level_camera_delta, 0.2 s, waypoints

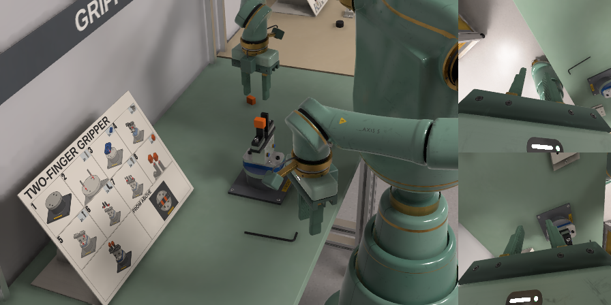R 20 884 1503, 0 100 -1, 85 0 -53, 44. L 100 829 940, -1 100 0, -35 -1 94, 34. Base. Camera 1923, -3 58 81, 100 6 0

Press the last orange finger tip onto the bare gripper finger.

R499528554500508500500 L500500500500500500500 B500500500
